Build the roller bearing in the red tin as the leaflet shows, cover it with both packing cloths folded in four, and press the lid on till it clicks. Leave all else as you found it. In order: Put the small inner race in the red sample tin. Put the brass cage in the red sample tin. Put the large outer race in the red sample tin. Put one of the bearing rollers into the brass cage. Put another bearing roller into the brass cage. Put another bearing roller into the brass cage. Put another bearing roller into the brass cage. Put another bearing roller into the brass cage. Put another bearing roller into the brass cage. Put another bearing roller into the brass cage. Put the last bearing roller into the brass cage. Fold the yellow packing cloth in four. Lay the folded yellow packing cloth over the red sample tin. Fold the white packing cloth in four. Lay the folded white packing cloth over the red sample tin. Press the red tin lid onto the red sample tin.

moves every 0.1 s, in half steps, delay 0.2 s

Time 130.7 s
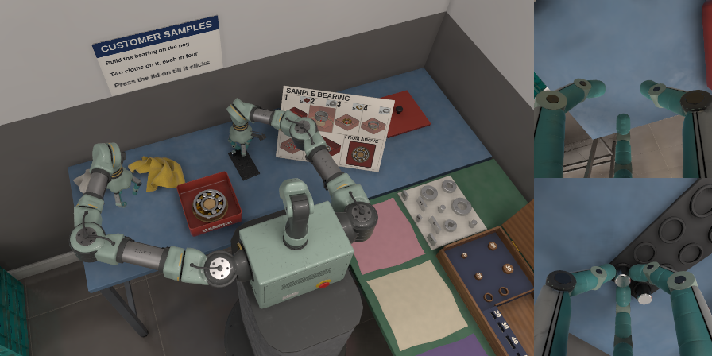C558 R477885527500600501424501435019t500482646i515509646m485509646e535812488 L379851451500600500589501546045t500530647i527485646m474485647e380795381

Rt500505498i494496497m506496497
Rt500508497i491495496m509495496
hold
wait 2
Rm507496496
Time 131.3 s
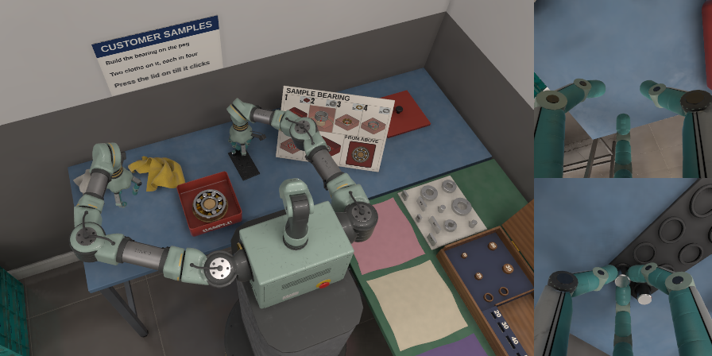C558 R477885527500600501424501435014t500484645i513507645m488507645e535812488 L379851451500600500589500546045t500530647i527485646m474485647e380795381

hold
hold
hold
hold
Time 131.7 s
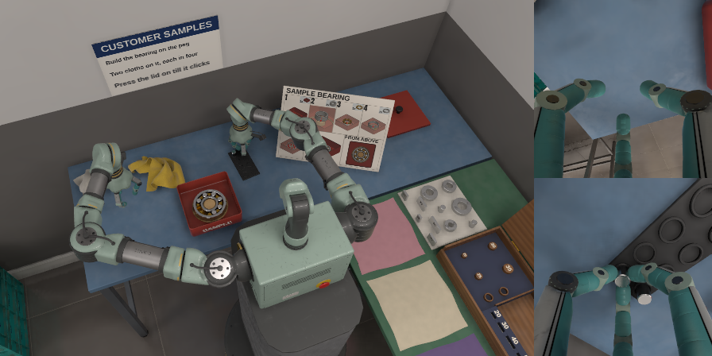C558 R477885527500600501424501435013t500484645i513507645m488507645e535812488 L379851451500600500589500546045t500530647i527485646m474485647e380795381

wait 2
R503490497
R503484497
R503470497
R503458497
R504442495
R502430490
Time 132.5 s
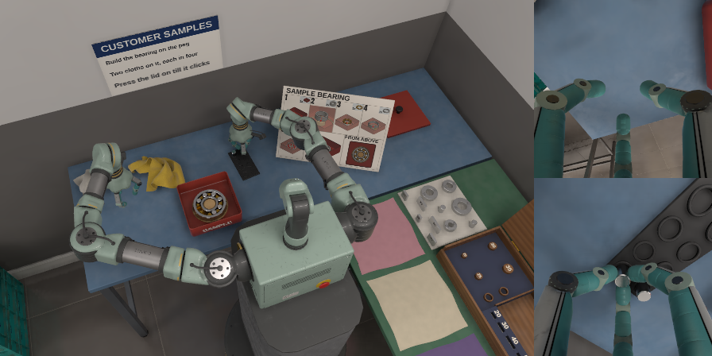C558 R477883527500600501424501435013t500484645i513507645m488507645e536810488 L379851451500600500589500546045t500530647i527485646m474485647e380795381

R493426472
R484428451
R473448428
R468468414
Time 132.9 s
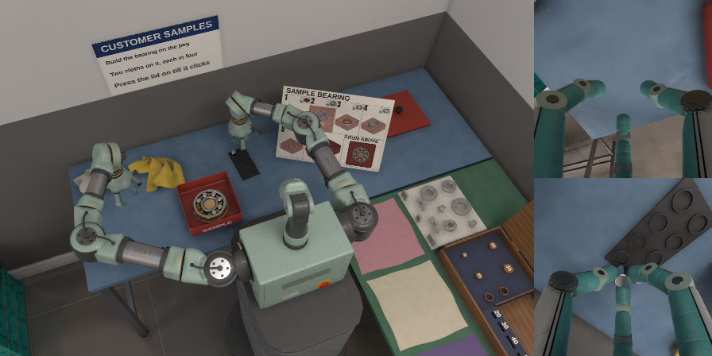C558 R476872525500600501424501435013t500484645i513507645m488507645e537802489 L379851451500600500589501546045t500530647i527485646m474485647e380795381

R463488403
R462494401
R461498398e476506491
R460496400
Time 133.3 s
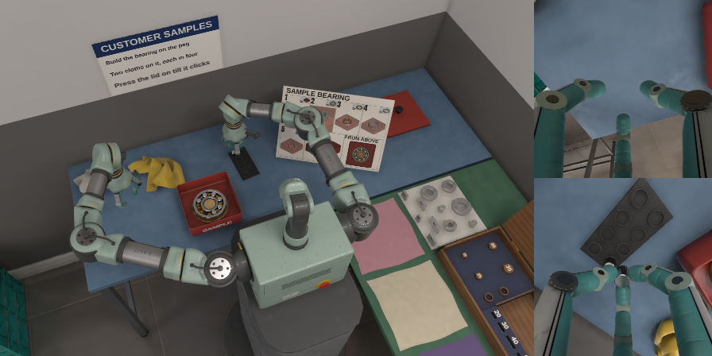C558 R470867511500600501424501435013t500484645i513507645m488507645e537798488 L379851451500600500589500546045t500530647i527485646m474485647e380795381

R460498400
R460498400
R460498400
R461498398
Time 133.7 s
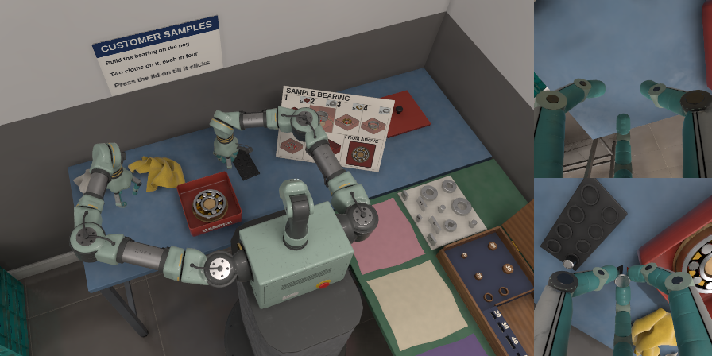C558 R464867497500600501424501435013t500484645i513507645m488507645e534798487 L379851451500600500589500546045t500530647i527485646m474485647e380795381

R460498400
R460498400
R460498400
R460498400
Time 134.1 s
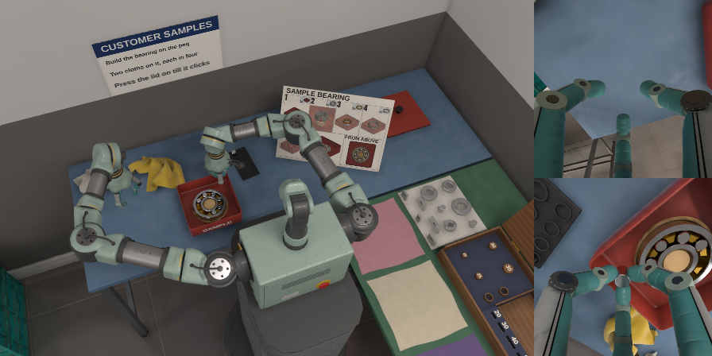C558 R457867480500600501424501435013t500484645i513507645m488507645e527798484 L379851451500600500589500546045t500530647i527485646m474485647e380795381

R461498403
R463502405
R468514420
R477530436
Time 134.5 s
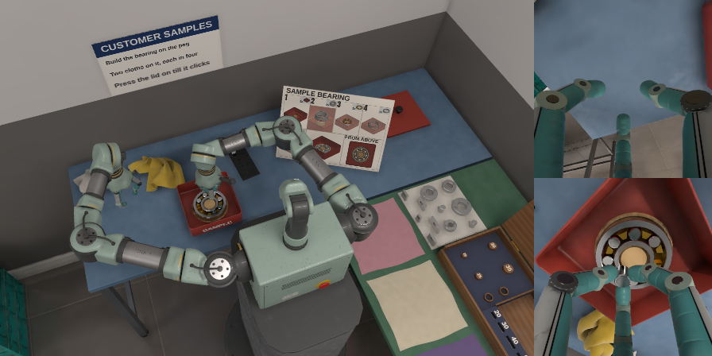C558 R449867462500600501424501435013t500484645i513507645m488507645e516799477 L379851451500600500589500546045t500530647i527485646m474485647e380795381

R487540461
R494544481
R500536494
R503526497
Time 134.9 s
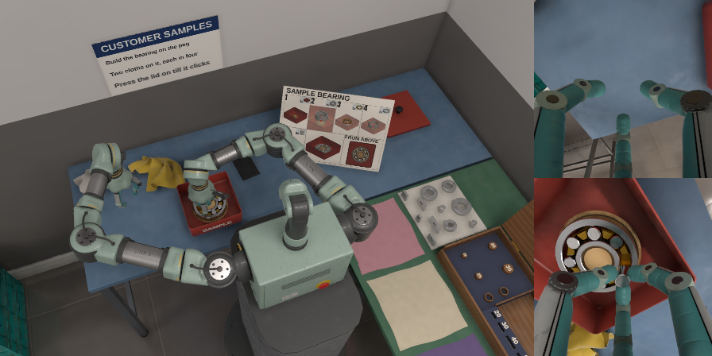C558 R445873452500600501424501435013t500484645i513507645m488507645e511803473 L379851451500600500589500546045t500530647i527485646m474485647e380795381

R503514499
hold
R503500499
hold
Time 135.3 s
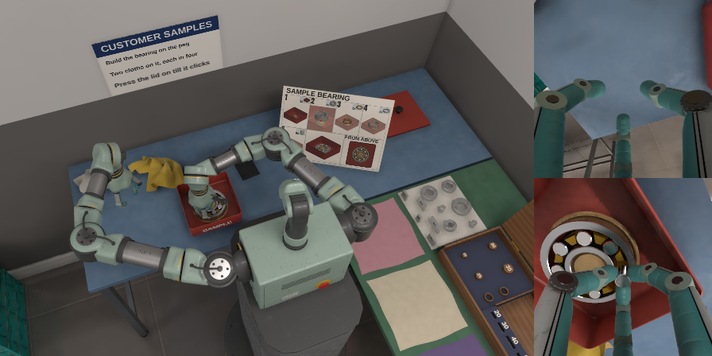C558 R445877451500600501424501435013t500484645i513507645m488507645e511806473 L379851451500600500589501546045t500530647i527485646m474485647e380795381

hold
hold
hold
R504496501
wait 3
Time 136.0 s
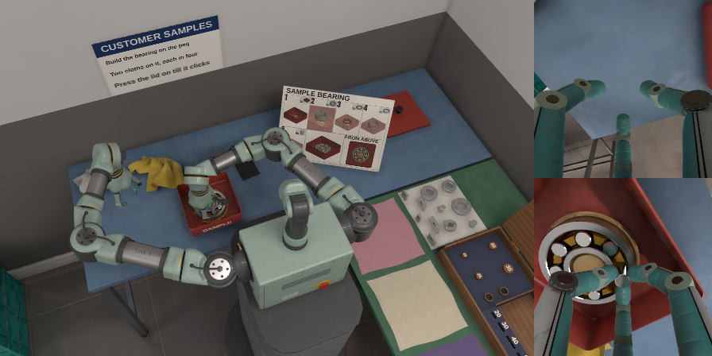C558 R445877452500600501424501435013t500484645i513507645m488507645e511806473 L379851451500600500589500546045t500530647i527485646m474485647e380795381

hold
R502498501m506496497
hold
R501502503
R502502501
R502504501
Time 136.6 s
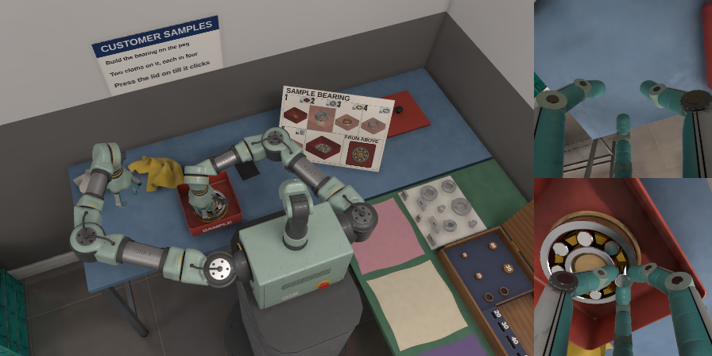C558 R445878452500600501424501435013t500484645i513507645m488507645e511806473 L379851451500600500589500546045t500530647i527485646m474485647e380795381

R501506498
R503506499
R503506499
R504504501
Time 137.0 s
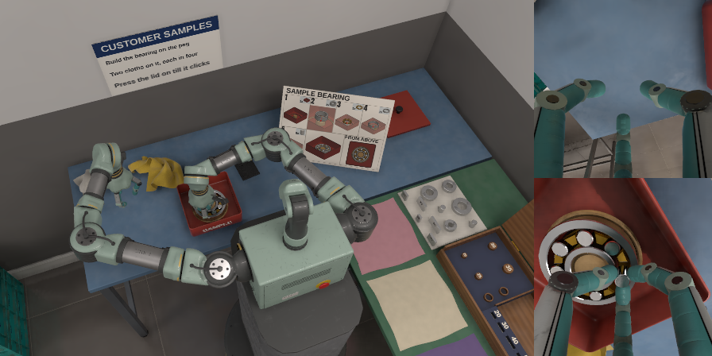C558 R445879452500600501424501435013t500484645i512507645m488507645e511807473 L379851451500600500589501546045t500530647i527485646m474485647e380795381

R504504501
hold
hold
R503498499
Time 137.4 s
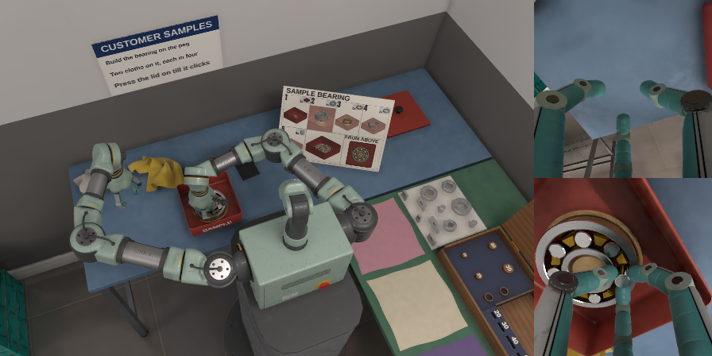C558 R445880452500600501424501435013t500485645i512507645m488507645e511808473 L379851451500600500589500546045t500530647i527485646m474485647e380795381

hold
hold
hold
Rt500504498i495497497m505496497
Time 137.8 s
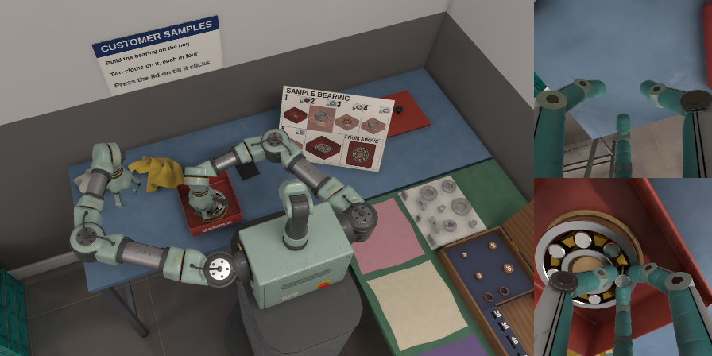C558 R445880452500600501424501435013t500485645i512507645m488507645e511808473 L379851451500600500589501546045t500530647i527485646m474485647e380795381

Rt500502499i498498499m502498499
Rt500501500i499500500m501500500
Rt500499500i501501500m499501500
Rt500497500i502501500m498501500
Rt500497500i503501500m497501500
Ri502501500
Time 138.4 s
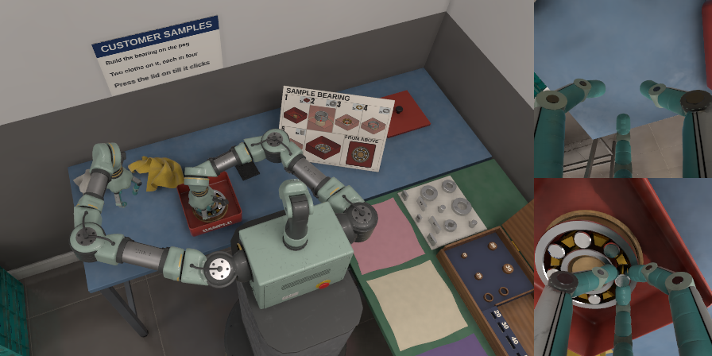C558 R445880452500600501424501435016t500484646i513508645m487508645e511808473 L379851451500600500589501546045t500530647i527485646m474485647e380795381

Rt500498500i503502500m497502500
Rt500497501i503502501m497502501
Ri503502501m497502501
R503494499t500498501
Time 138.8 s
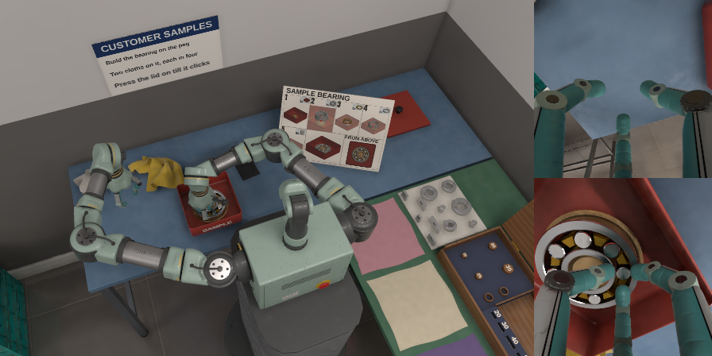C558 R445880452500600501424501435023t500480646i517510645m483510645e511808473 L379851451500600500589500546045t500530647i527485646m474485647e380795381

R503492499
R503486499
R503476499i501500501
R503464499
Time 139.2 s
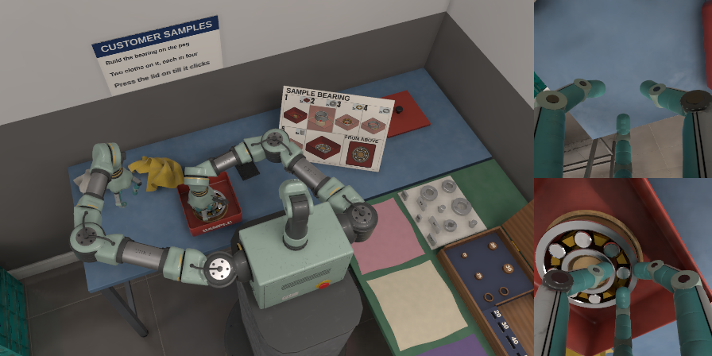C558 R445880452500600501424501435027t500478647i519511646m481511646e511807473 L379851451500600500589500546045t500530647i527485646m474485647e380795381

R506454507
R511448517
R518452539
R528466564
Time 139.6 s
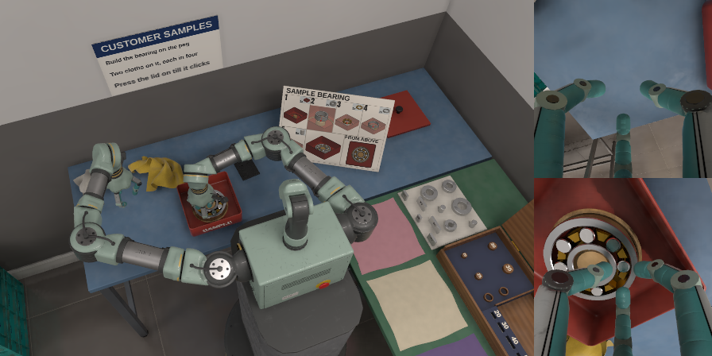C558 R445874453500600501424501435028t500478647i520511647m481511646e512803473 L379851451500600500589500546045t500530647i527485646m474485647e380795381

R533480585
R537492597
R537496601
R538498604
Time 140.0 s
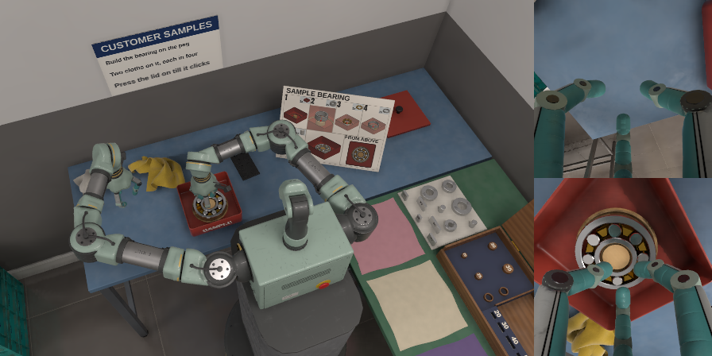C558 R448869463500600501424501435028t500478647i520511647m481511646e518799478 L379851451500600500589500546045t500530647i527485646m474485647e380795381

R538496604
R540496604
R540496604
R540498604
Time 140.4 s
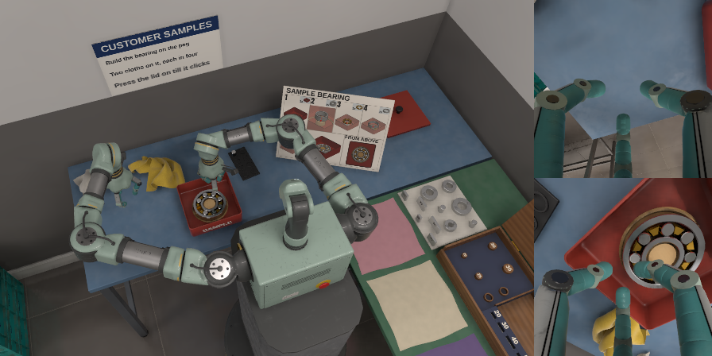C558 R454869481500600501424500435028t500478647i520511647m481511646e525799483 L379851451500600500589501546045t500530647i527485646m474485647e380795381

R538496604
R539498602
R539498602
R540498600
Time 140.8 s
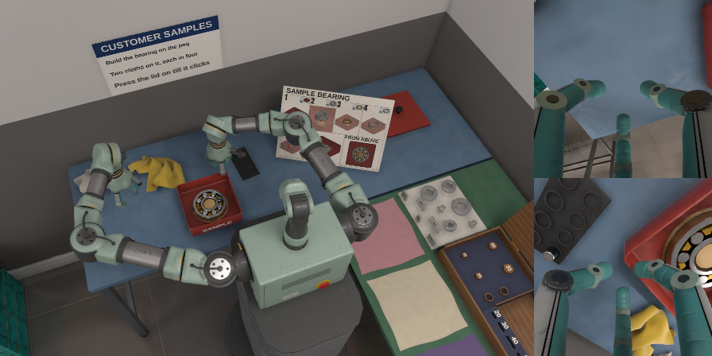C558 R460869499500600500424500435028t500478647i520511647m481511646e530800485 L379851451500600500589501546045t500530647i527485646m474485647e380795381

R537508595
R532524586
R526544567
R517558540
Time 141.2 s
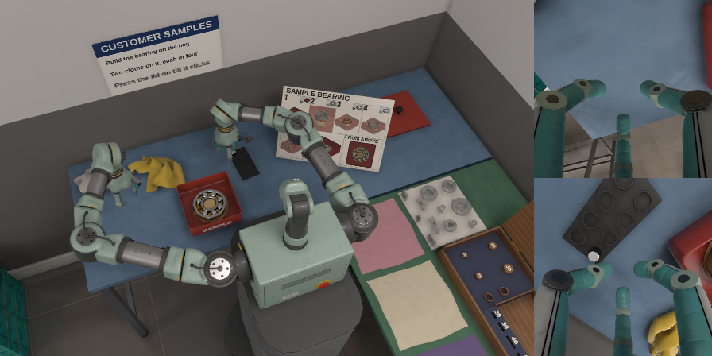C558 R466870516500600500424500435028t500478647i520511647m481511646e530803485 L379851451500600500589501546045t500530647i527485646m474485647e380795381

R510562519
R507558505
R504544500
R505530498
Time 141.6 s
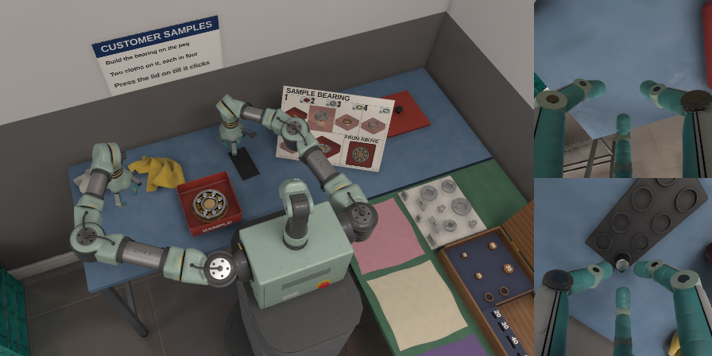C558 R468879523500600500424500435028t500478647i520511647m481511646e527810484 L379851451500600500589501546045t500530647i527485646m474485647e380795381

R504518495
hold
hold
R505498498
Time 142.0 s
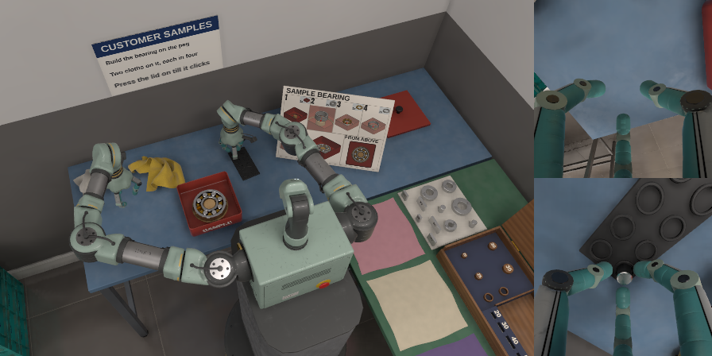C558 R468885524500600501424501435028t500478647i520511647m481511646e527813484 L379851451500600500589500546045t500530647i527485646m474485647e380795381

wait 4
R504496495
R505496493
hold
hold
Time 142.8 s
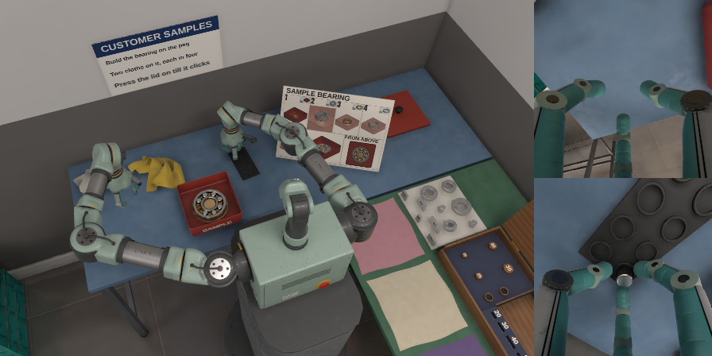C558 R468885523500600501424501435028t500478647i520511647m481511646e527813484 L379851451500600500589500546045t500530647i527485646m474485647e380795381

hold
R504498495
R504500495t500502500i498499500m502499500
Rt500503499i495498498m504498499
R504500495t500502500i498499500m502499500
Rt500503499i496498499m503498499
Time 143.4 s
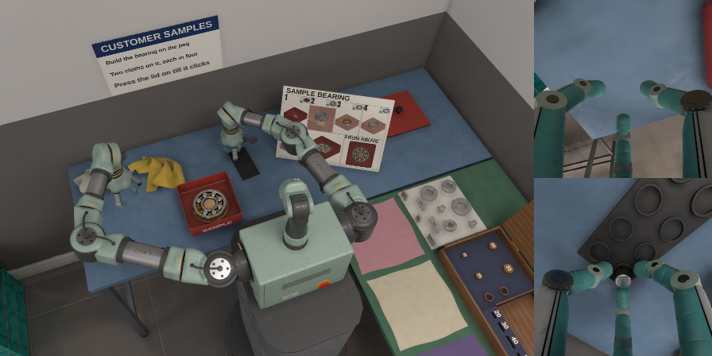C558 R468885523500600501424501435027t500479647i519511647m482511646e527813484 L379851451500600500589500546045t500530647i527485646m474485647e380795381

Rt500502501i499499501m501499501
Rt500502499i498499499m502499499
Rt500505498i494496497m506496497
Rt500501500i498499500m501499500
Rt500503499i496498498m504498498
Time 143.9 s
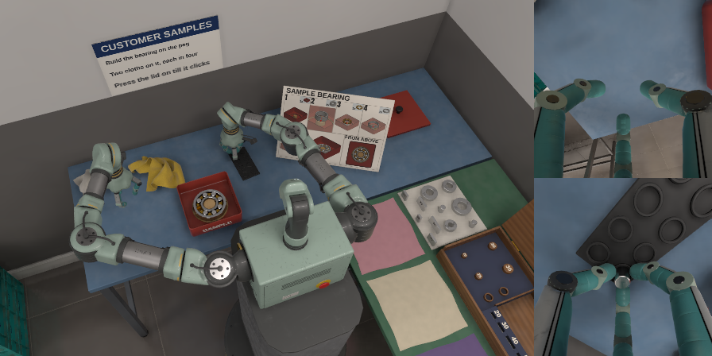C558 R468886523500600501424501435018t500482646i515509646m485509646e527813484 L379851451500600500589500546045t500530647i527485646m474485647e380795381

Rt500506498i493496497m508496497
Rt500507497i491495496m509495496
Rt500507497
hold
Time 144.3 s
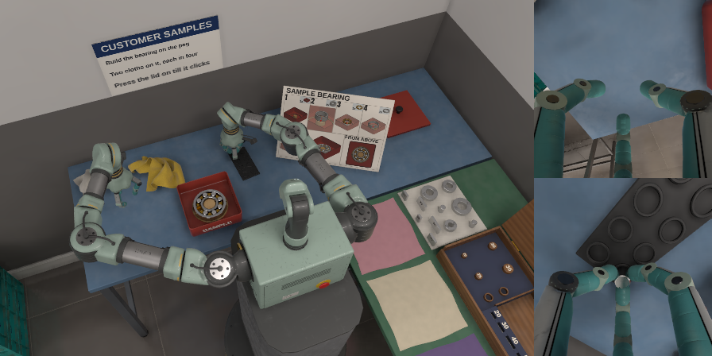C558 R468886523500600501424501435014t500485645i512507645m487507645e527813484 L379851451500600500589500546045t500530647i527485646m474485647e380795381

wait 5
R503492497
R503484497
R503470497
R504456495
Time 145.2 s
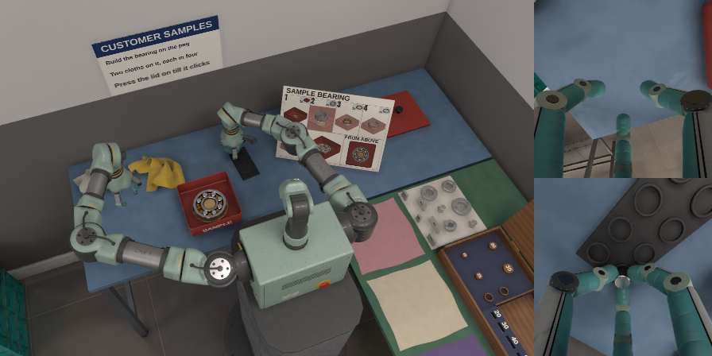C558 R468885523500600501424501435013t500485645i512507645m487507645e527813484 L379851451500600500589500546045t500530647i527485646m474485647e380795381

R504442495
R502432490
R495424475
R487426455
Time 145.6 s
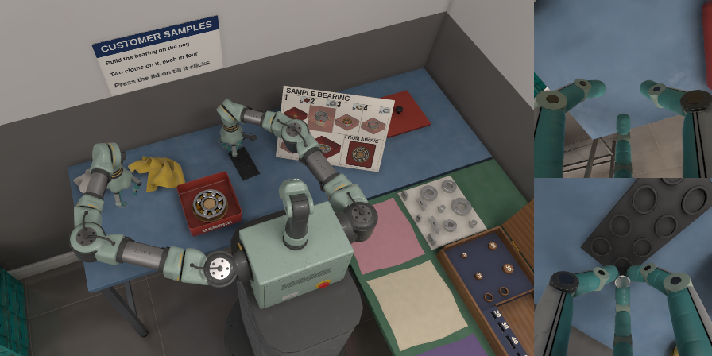C558 R468880523500600501424501435013t500485645i512507645m487507645e528809485 L379851451500600500589500546045t500530647i527485646m474485647e380795381

R476444432
R467466415
R461486404
R458496399
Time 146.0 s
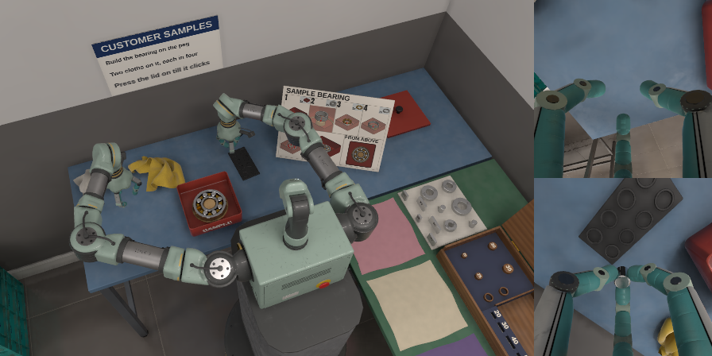C558 R465868515500600501424501435013t500485645i512507645m487507645e530800485 L379851451500600500589500546045t500530647i527485646m474485647e380795381

R458500399
R458500401
R458498401
R459496404
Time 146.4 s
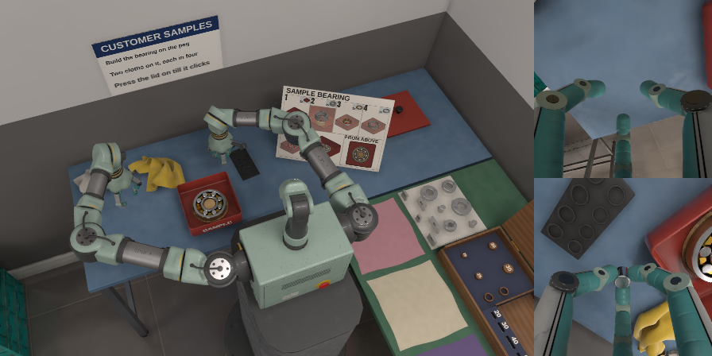C558 R458867499500600501424501435013t500485645i512507645m487507645e526799483 L379851451500600500589500546045t500530647i527485646m474485647e380795381

R460496402
R460498402
R458498399
R458498401
